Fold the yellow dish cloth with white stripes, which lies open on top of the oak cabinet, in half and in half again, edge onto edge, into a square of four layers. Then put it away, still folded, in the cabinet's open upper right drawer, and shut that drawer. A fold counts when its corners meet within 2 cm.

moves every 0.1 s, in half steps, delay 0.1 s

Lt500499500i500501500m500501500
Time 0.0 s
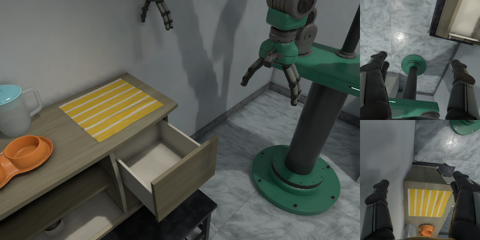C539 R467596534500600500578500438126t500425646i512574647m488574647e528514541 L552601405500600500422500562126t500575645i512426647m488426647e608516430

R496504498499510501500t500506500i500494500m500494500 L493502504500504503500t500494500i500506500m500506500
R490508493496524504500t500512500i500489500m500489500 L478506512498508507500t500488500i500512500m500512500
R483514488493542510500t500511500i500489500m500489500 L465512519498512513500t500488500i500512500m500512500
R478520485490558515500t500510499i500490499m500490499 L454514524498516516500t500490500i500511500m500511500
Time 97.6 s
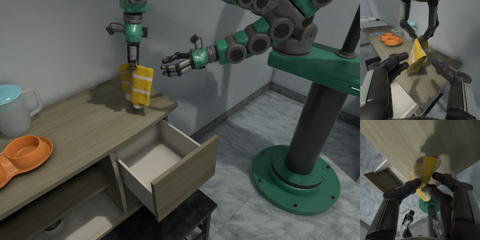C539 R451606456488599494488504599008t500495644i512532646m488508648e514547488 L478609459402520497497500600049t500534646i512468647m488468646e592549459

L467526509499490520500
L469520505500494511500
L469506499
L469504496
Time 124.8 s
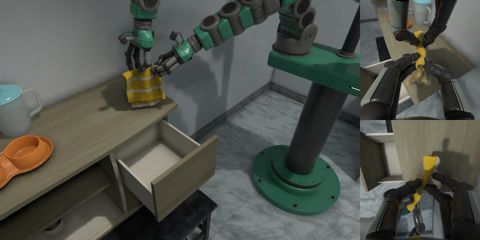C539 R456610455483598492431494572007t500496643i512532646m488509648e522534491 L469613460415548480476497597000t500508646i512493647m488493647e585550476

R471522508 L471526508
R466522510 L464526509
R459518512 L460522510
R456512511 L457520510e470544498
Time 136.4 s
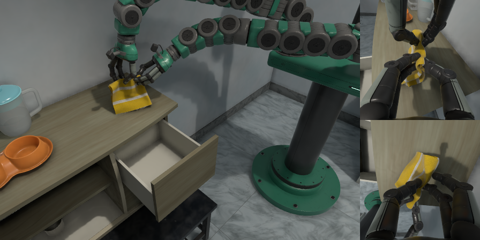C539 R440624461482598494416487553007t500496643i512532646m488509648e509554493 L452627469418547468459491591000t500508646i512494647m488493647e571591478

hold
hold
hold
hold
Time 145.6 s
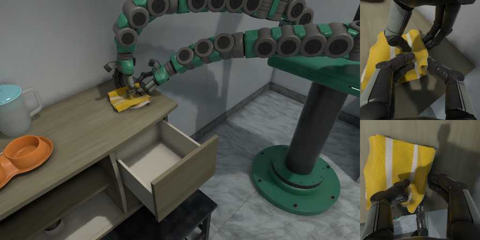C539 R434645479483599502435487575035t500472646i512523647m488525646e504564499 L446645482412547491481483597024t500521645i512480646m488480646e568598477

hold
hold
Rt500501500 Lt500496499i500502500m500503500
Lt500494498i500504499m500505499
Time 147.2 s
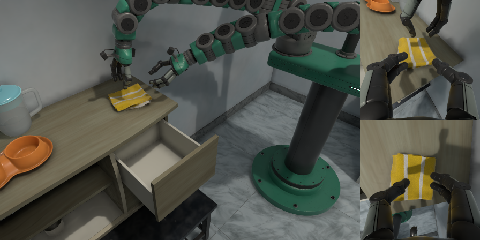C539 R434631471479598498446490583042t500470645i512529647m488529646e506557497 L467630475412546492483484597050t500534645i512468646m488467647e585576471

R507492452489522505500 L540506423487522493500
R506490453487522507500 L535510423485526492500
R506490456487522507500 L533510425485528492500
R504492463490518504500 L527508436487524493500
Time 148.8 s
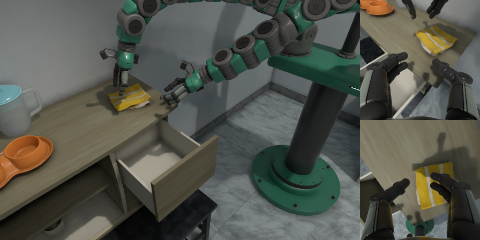C539 R436628456471595491468500595042t500470645i512529647m488529646e513553489 L479633451414551507509501600050t500534645i512467646m488467647e590563455

Le491488505
hold
Le491488503
hold
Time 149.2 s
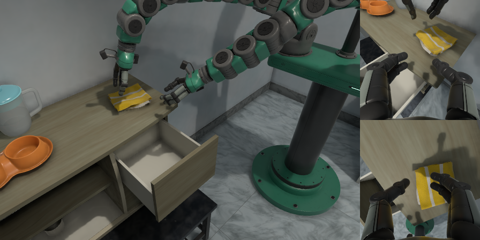C539 R436628456471595491468500595042t500470645i512529647m488529646e513553489 L479633451414551507509501600050t500534645i512467646m488467647e588560456

Le492488500
R500500500
L500500500e492488497
Le493488496
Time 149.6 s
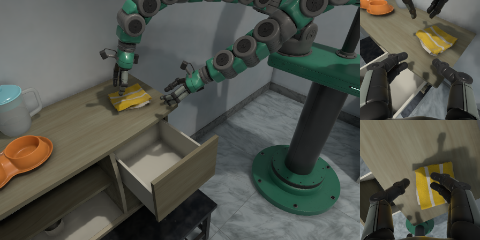C539 R436628456471595491468500595042t500470645i512529647m488529646e513553489 L479633451414551508509501600050t500534645i512467646m488467647e587558456

hold
Le497494494
hold
Le497494491
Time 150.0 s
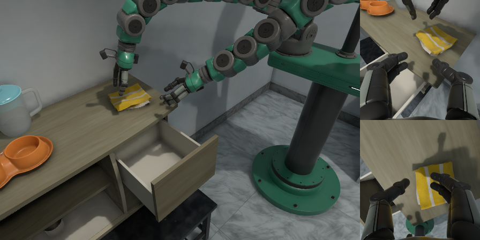C539 R436628456471595491468500595042t500470645i512529647m488529646e513553489 L478633451414551508509501600050t500534645i512467646m488467647e586556455

hold
hold
R500500500 Le502498490
Le502500487
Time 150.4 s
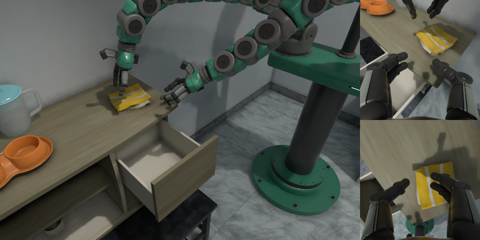C539 R436628456471595491468500595042t500470645i512529647m488529646e513553489 L479633451415551508509501600050t500534645i512467646m488467647e585556453

Le503500483
Le505502479
R500500500 Le508504476
Le509506475
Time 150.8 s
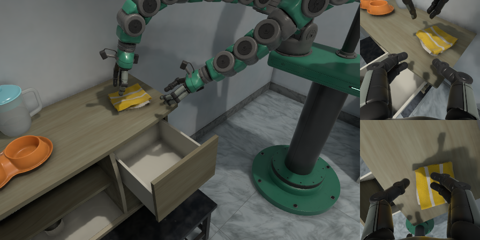C539 R436628456471595491468500595042t500470645i512529647m488529646e513553489 L479633451415551507509501600050t500534645i512467646m488467647e585556453

Le512508472
Le514512471
Le515514469
Le518518469
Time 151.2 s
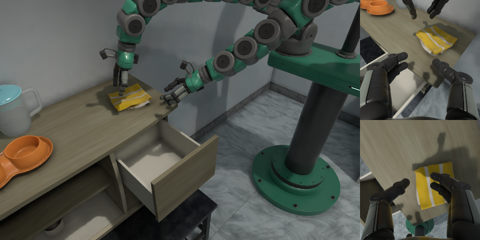C539 R436628456471595491468500595042t500470645i512529647m488529646e513553489 L479633451415551507509501600050t500534645i512467646m488467647e585556453

L497506491500500506500e521534461
L492514480501500513500e524556453
L497544473504502518500e527592441
R500500500 L497570467508502529500e523622437
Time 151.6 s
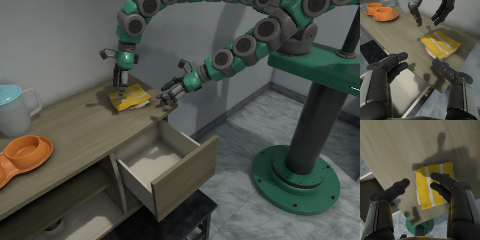C539 R436628456471595491468499595042t500470645i512529647m488529646e513553489 L475630446413548506508503600050t500534645i512467646m488467647e586557453

L496580455507502537500e515640437
R500500500 L488564440507502543500e506636448
L485542434505500537500e494616476
L485532443502500531500e493614507
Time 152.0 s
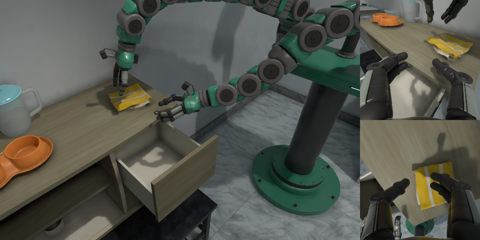C539 R435628457471595491468499595042t500470645i512529647m488529646e513553489 L473642437404527509509501600050t500534645i512467646m488467647e587579442

L487522457501500524500e502608531
L494516470501502516500e510592554
R500500500 L499504484501504507500e514570567
Le518552574
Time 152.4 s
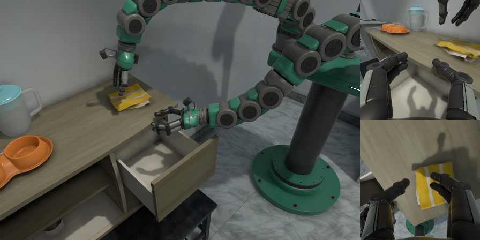C539 R436628456471595491468499595042t500470645i512529647m488529646e513553489 L470647429401512506507501600050t500534645i512467646m488467647e583592433

R500500500 L502496496e518546577
Le518546577
hold
hold
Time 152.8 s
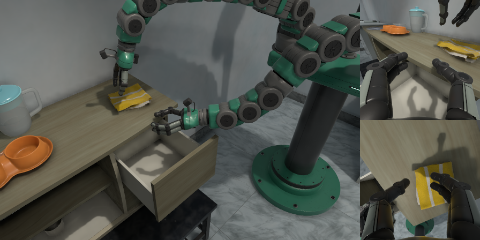C539 R436628456471595491468500595042t500470645i512529647m488529646e513553489 L470647430401512507507501600050t500534645i512467646m488467647e583593433

R493506513507500502500
R484514529514500503500
R473522544521500505500
R464526556528502506500 L500500500
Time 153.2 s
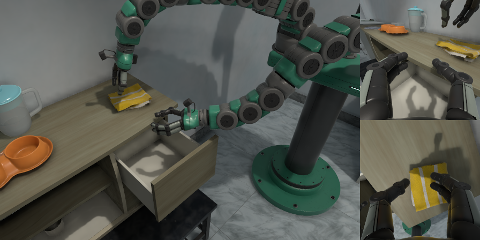C539 R433629461470595497468492595042t500470645i512529647m488529646e512555489 L470646429401512509509501600050t500534645i512467646m488467647e583593431

R461532561529502508500
R464532561529500508500
R470530550525500506500
R481534535518500505500
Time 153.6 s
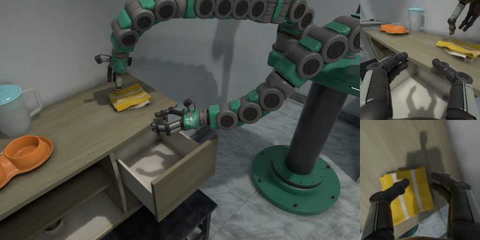C539 R425635474465592517470471591042t500470645i512529647m488529646e508566487 L470646429401512509509501600050t500534645i512467646m488467647e583593431

R489530521
R495528510
R497526508501500501500
R497520511
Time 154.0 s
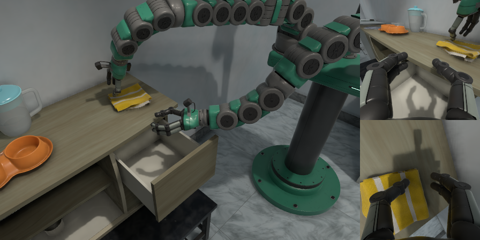C539 R423642478464590523470466589042t500470645i512529647m488529646e507572486 L470646429401512509509501600050t500534645i512467646m488467647e583593431

R498510516
R497502517
R495498515
R497498511
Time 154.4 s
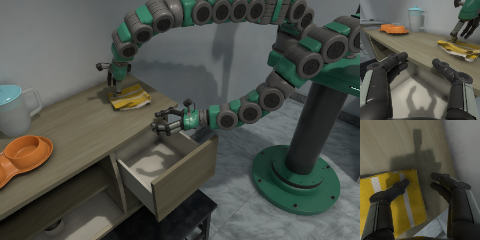C539 R422644482463590523470465589042t500470645i512529647m488529646e506571488 L470646429401512509509501600050t500534645i512467646m488467647e583593431

hold
hold
hold
R500482500
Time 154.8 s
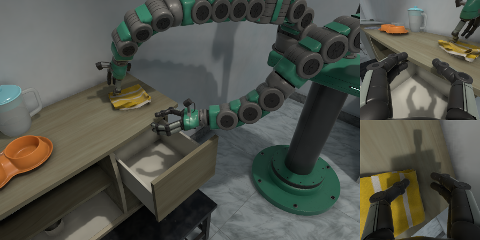C539 R422644483463590523470465589042t500470645i512529647m488529646e506571489 L470646429401512509509501600050t500534645i512467646m488467647e583593431

R504464499499500499500
R520464486493502490500
R539476474486504480500
R552488462482504475500
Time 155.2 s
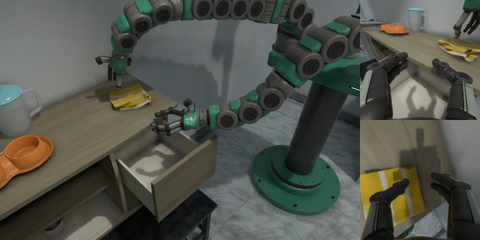C539 R425638481468593520470470590042t500470645i512529647m488529646e507567489 L470646429401512509509501600050t500534645i512467646m488467647e583593431

R561500459480504470500
R562506458480504470500
R556508461481504471500
R543506470484502477500e484530515
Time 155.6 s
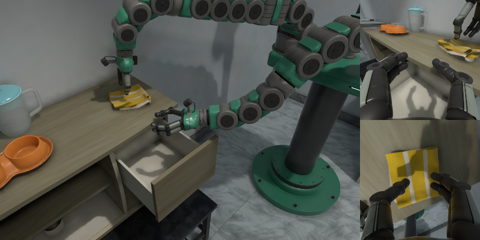C539 R438638471487599507468490594042t500470645i512529647m488529646e506567490 L470646429401512509509501600050t500534645i512467646m488467647e583593431

R529506484491500484500e487516518
R516504493495500491500
hold
hold
